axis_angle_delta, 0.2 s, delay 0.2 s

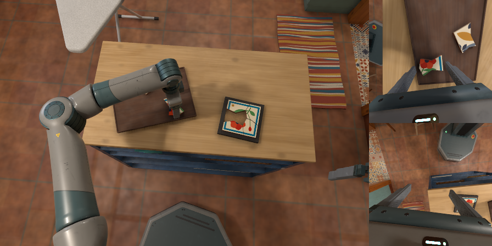R 497 -341 1136, 0 0 -100, 0 100 0, 128. L 636 272 909, 0 0 -100, 82 58 0, 99. Camera 304 103 1831, 28 10 -95, 33 -94 0

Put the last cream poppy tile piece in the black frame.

right position: 0.0 0.0 0.0
left position: 0.1 -0.2 -0.4
